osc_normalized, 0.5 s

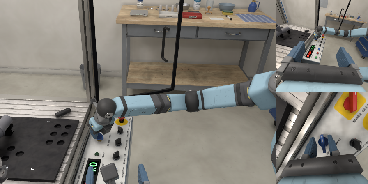R 704 -421 777, 29 -28 -92, -71 -71 -1, 34. L 563 58 1056, 18 -98 -7, -98 -18 -5, 94. Camera 510 427 1473, 3 -87 -50, -100 -4 2

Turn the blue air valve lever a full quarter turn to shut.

[-0.005, -0.012, -0.001, 0.000, 0.000, 0.000, 1.00, 0.000, 0.000, 0.000, 0.000, 0.000, 0.000, -1.00]
